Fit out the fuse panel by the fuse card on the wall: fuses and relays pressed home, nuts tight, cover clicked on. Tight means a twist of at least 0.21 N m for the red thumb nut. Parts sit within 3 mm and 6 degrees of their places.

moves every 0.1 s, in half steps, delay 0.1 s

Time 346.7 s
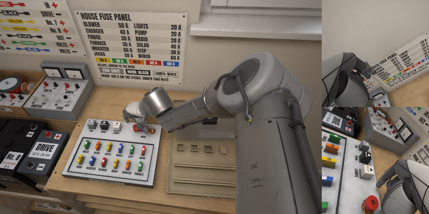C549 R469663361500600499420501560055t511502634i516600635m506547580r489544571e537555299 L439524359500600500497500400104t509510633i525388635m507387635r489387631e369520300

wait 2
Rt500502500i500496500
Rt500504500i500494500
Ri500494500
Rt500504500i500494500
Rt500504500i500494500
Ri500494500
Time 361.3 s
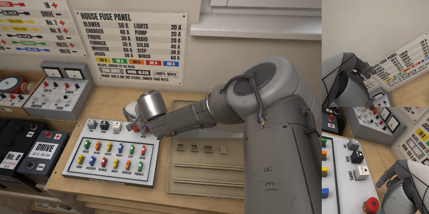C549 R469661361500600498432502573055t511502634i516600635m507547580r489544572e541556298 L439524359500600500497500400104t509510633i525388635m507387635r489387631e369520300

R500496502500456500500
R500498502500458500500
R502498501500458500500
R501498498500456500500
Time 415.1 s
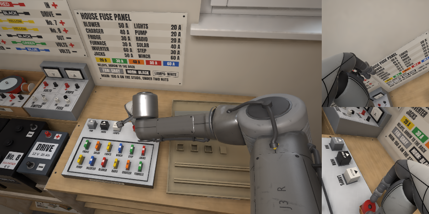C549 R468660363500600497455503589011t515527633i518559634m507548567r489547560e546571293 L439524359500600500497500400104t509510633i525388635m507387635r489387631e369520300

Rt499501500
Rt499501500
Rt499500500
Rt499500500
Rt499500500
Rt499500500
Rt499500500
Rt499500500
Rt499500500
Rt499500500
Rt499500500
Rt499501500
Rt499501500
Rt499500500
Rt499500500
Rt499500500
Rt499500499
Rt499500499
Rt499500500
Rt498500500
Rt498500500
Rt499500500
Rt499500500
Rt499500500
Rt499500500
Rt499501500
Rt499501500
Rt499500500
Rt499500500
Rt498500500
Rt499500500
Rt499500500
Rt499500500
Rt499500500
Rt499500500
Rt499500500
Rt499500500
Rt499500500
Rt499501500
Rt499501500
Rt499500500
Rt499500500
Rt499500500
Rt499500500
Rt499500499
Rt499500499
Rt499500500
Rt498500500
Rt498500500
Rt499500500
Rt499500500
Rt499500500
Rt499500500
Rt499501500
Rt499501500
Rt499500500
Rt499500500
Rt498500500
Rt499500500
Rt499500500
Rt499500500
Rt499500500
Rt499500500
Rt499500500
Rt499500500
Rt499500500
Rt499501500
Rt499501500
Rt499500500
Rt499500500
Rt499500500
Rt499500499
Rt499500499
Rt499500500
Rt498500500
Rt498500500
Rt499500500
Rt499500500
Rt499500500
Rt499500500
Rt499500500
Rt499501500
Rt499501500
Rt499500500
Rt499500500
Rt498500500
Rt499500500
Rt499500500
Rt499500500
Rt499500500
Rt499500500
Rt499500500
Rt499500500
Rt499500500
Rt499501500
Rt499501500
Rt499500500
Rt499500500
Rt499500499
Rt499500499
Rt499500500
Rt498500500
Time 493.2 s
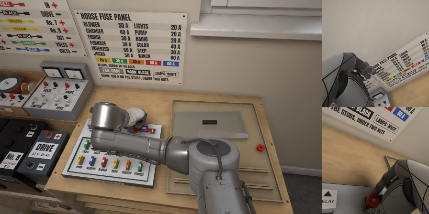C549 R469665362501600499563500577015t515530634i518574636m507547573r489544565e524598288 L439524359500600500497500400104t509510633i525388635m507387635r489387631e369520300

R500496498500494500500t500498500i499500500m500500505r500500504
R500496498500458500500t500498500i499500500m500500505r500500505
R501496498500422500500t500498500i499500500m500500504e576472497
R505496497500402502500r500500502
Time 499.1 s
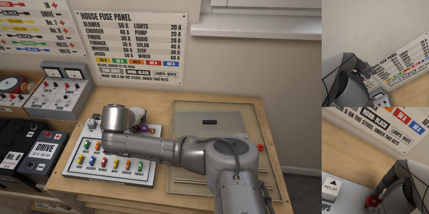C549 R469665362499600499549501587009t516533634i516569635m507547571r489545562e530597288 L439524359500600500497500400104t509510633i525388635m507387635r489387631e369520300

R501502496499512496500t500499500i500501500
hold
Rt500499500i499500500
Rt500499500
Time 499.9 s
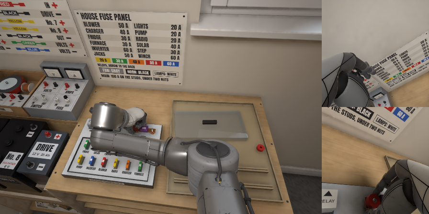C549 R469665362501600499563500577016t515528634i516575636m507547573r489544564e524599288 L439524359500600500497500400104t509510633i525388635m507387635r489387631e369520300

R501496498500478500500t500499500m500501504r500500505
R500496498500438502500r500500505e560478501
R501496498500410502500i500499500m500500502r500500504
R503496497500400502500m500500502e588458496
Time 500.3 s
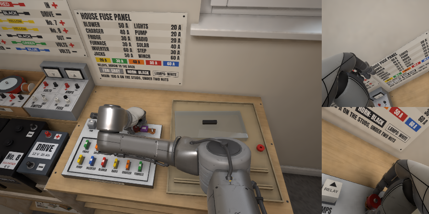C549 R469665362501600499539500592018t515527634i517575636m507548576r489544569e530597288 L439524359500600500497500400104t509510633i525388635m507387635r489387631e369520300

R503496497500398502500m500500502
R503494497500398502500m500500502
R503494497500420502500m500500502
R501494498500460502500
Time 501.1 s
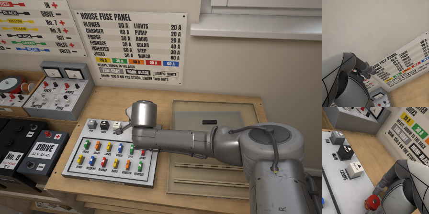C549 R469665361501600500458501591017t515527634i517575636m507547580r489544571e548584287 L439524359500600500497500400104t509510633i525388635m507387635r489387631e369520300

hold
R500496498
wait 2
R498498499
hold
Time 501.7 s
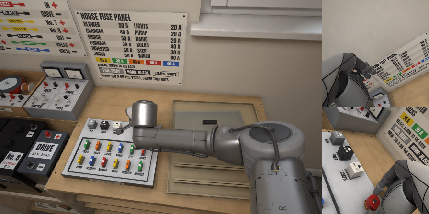C549 R469664361501600500459500591017t515527634i517575636m507547580r489544571e549584288 L439524359500600500497500400104t509510633i525388635m507387635r489387631e369520300

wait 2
Rt501503500i500496499
Rt501504500i500494499
Ri500495500
Rt501503500i500501500
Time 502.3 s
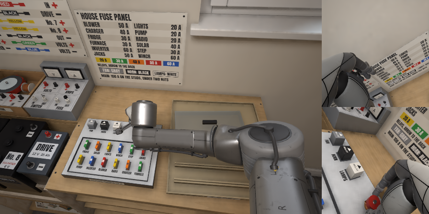C549 R469664361501600500459500591013t515530634i516572635m507547580r489544571e548584288 L439524359500600500497500400104t509510633i525388635m507387635r489387631e369520300

Rt500499500i500499500
Rt500506499i501492498m499500499r500500499
Rt501513497i502484496m500500497r500500497
Rt502519494i503479493m500500496
R499498496500522500500t501518494r500500497
R500498498500562500500t502519494m500500497r500500497
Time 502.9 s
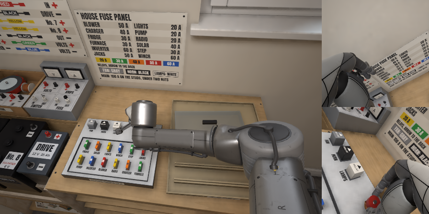C549 R469664361501600500460501592010t516533634i517570635m507547577r489544568e548584288 L439524359500600500497500400104t509510633i525388635m507387635r489387631e369520300

R500500498500590500500t501516495i502482494m500500497r500500497e444552498
R499500496501600498500t501518494i502481494m500500497r500500497
R499500496501602498500t501518494m500500497r500501497e409542507
R499502496500604498500t501518494i503481494m500500497r500501497
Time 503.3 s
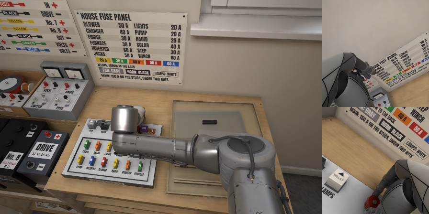C549 R469665362500600499522501597009t516533634i516570635m507547573r489544565e539593287 L439524359500600500497500400104t509510633i525388635m507387635r489387631e369520300

R499502496500580498500t501509498i502490498m500500499r500500499
R500502494499540496500t500501500i500501500m500500502r500499502
Rt500499500
Rt500499500i499501500
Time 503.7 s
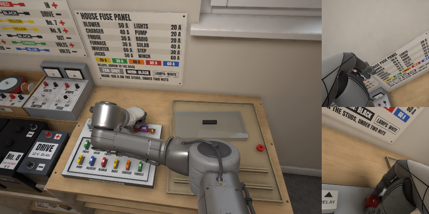C549 R469665362500600499563501578010t516532634i517571635m507547573r489544564e524599288 L439524359500600500497500400104t509510633i525388635m507387635r489387631e369520300

Rt500498500
R500498498i500501500
Rt500498500
Ri500501499
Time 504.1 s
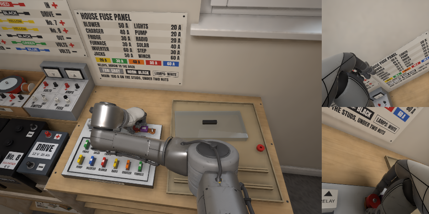C549 R469665362501600498563501578013t515531634i516573635m507547574r489544565e524599288 L439524359500600500497500400104t509510633i525388635m507387635r489387631e369520300

hold
hold
R501496498502478500500
R501496498502440501500e560478501
R501496498500410502500t500499500r500500501
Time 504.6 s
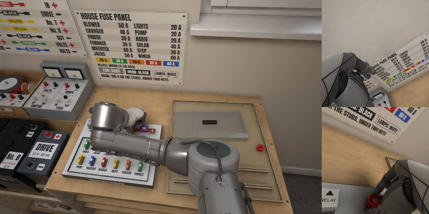C549 R469665362501600499558500581014t515530634i516574635m507547574r489544565e525599288 L439524359500600500497500400104t509510633i525388635m507387635r489387631e369520300

R503496497498400500500t500498500m500500502r500500502
R503496497499398502500r500500503e578454499
R501494498500398502500m500500502
R501492498501420504500t500500501i500501501m499500505r500500505
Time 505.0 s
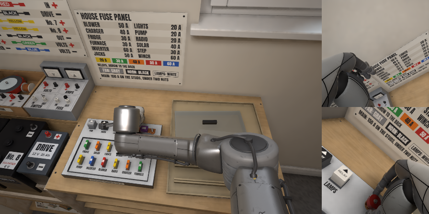C549 R469665361502600499494501600016t515528634i516574635m507547575r489544567e542590287 L439524359500600500497500400104t509510633i525388635m507387635r489387631e369520300

R501494498501460504500t501503501i500498501
R501496498
Rt501505500i500495500
Rt501505500i500494500
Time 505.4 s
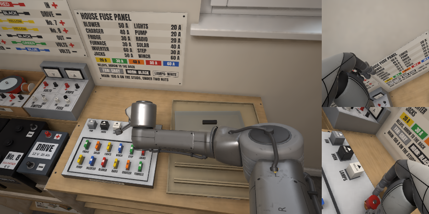C549 R469664361502600501459500591014t515530634i517573636m506547580r489544572e548585288 L439524359500600500497500400104t509510633i525388635m507387635r489387631e369520300

Rt501505500i500499500
Rt500505499i500494499r500500499
Rt501512496i502487496m500500497r500500497
Rt502519493i503480493
Rt501519493i503479493m500500496r500500497
R499498496500506500500t502520493i503479493m500500497r500500497
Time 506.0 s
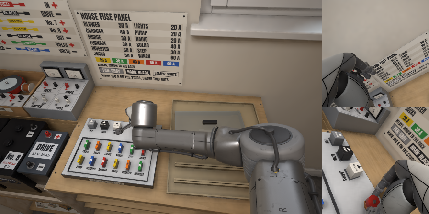C549 R469664361501600500459500591009t516533634i517571635m506547577r489544569e549585287 L439524359500600500497500400104t509510633i525388635m507387635r489387631e369520300

R499498496500540500500t502520494m500500497r500500497e477522500
R499500496500578500500t501520494m500500497r500500497
R497500497500596498500t502520494m500500497r500500497e433550503
R497502497500602498500t501520494m500500497r500501497
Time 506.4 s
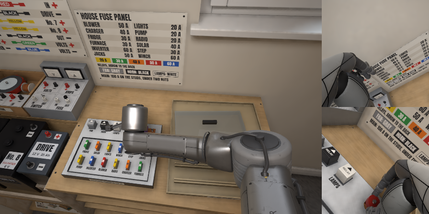C549 R469664361500600500495500600008t516534634i517570635m507547573r489544565e545589287 L439524359500600500497500400104t509510633i525388635m507387635r489387631e369520300

R499502496500604498500t502520494m500500497r500501497e401540508
R499502496500596498500t501515496i501485496r500500498
R501498498500462498500t500505499i500495499m500500501r500499501
Rt500498500i500501500e571476496
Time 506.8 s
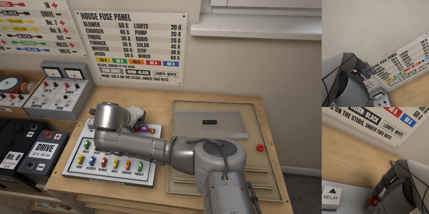C549 R467665362499600499553502585005t516537634i518570635m507547570r489544562e527598288 L438524359500600500497500400104t509510633i525388635m507387635r489387631e369520300

R516496492502464500500
Rt499496500i500501500r500500501
Ri500501500
Rt500496500i500503500
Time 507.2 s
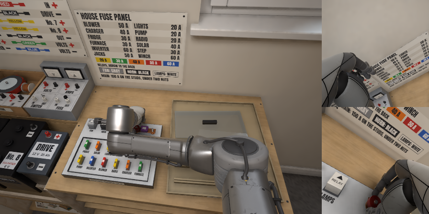C549 R469664362500600499524501597012t515531634i518572636m507547572r489544564e537595287 L439524359500600500497500400104t509510633i525388635m507387635r489387631e369520300

Rt499497500i500504500
Ri500502500
Rt499497500i499500500m500500504r500500503
R500498498t500504500i498497500m500500508r500500507
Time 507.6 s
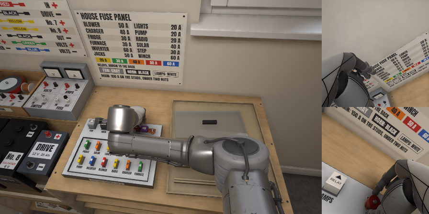C549 R469665362500600499524501597016t515528634i518575636m507547572r489544564e537595287 L439524359500600500497500400104t509510633i525388635m507387635r489387631e369520300

Rt501505500i499496500
R498498499i499495500
Rt500501500i500494500
Rt500499500i500497500
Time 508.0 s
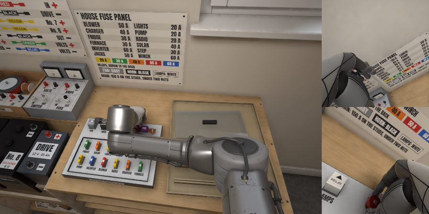C549 R469665362500600499524501597012t515531634i516572636m507547580r489544571e537595287 L439524359500600500497500400104t509510633i525388635m507387635r489387631e369520300

Rt501509498i501492498r500500499
Rt502519494i503483494m500500497r500500497
Rt503527490i504475490
Rt503526491m500500496r500500497
Rt503526491m500500497r500500497
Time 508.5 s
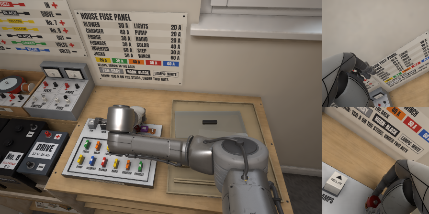C549 R469665362500600499524501597009t516533634i516569635m507547577r489544568e537595287 L439524359500600500497500400104t509510633i525388635m507387635r489387631e369520300

Rt502526491m500500497r500500497
Rt502526491m500500497r500500497
Rt502526491m500500497r500501497
Rt502526491m500500497r500501497
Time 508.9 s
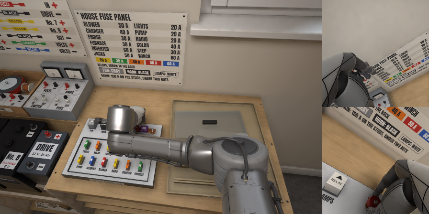C549 R469665362500600499524501597009t516533634i516569635m507547573r489544565e537595287 L439524359500600500497500400104t509510633i525388635m507387635r489387631e369520300

Rt502526491m500500497r500501497
Rt502526491m500500497
Rt502526491m500501497r500501498
R499498496500502500500t502526491
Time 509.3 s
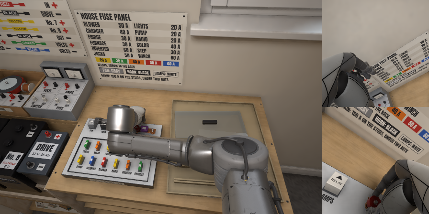C549 R469665362500600499524501597009t516533634i516569635m507547570r489545561e537595287 L439524359500600500497500400104t509510633i525388635m507387635r489387631e369520300

R501498496500506500500t502526491r499502499
R501498496500508500500t502525491m500501499
R499498496502510500500t502525491
R499496496502510500500t502525491
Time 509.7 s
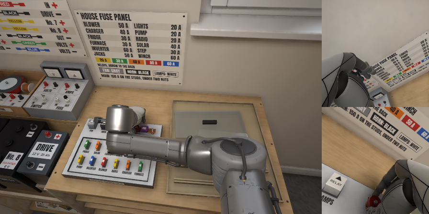C549 R468665362500600499528501596010t516533634i516569635m507549568r489547560e536595287 L439524359500600500497500400104t509510633i525388635m507387635r489387631e369520300

R501496498500510500500t502525491
R501498498500510500500t502525491
R501498496500510500500t502525491
R501498496500510500500t502525491
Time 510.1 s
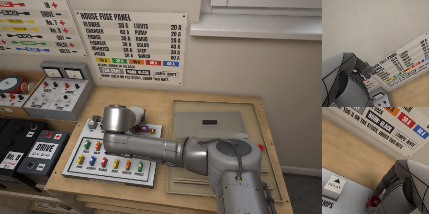C549 R468665362499600499534501594009t516533634i516569635m507549567r488547560e534596287 L439524359500600500497500400104t509510633i525388635m507387635r489387631e369520300

R501498498500510500500t501524492i504475491
R503498497500510498500t501524492
R503498495500510498500t501524491
R503498495500510500500t501524491
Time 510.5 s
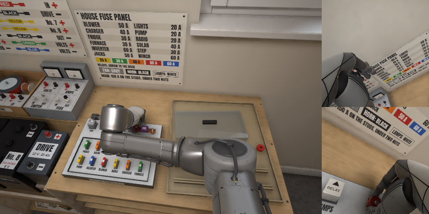C549 R468665362500600499541501591009t516534634i516569635m507549567r488547560e532597287 L439524359500600500497500400104t509510633i525388635m507387635r489387631e369520300

R503498495500510500500t501524491
R503498495500512500500t501523492
R503498495500512500500t501523492
R503498495500510500500t501523492
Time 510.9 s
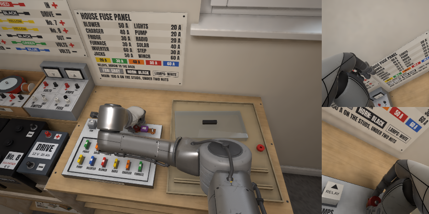C549 R468665362499600499547501588008t516535634i516569635m507549567r488547560e530598288 L439524359500600500497500400104t509510633i525388635m507387635r489387631e369520300

Rt501523492
R505498495500504498500t501523492
R504498493500506498500t501523492
Rt500523492
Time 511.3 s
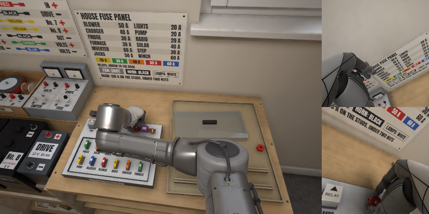C549 R468665362500600500550501586008t516535634i516569635m507549567r488547560e529599288 L439524359500600500497500400104t509510633i525388635m507387635r489387631e369520300

R504498493500504500500t500522492
R504498493500504500500t500522492
R504498493500506500500t500522492
Rt500522492
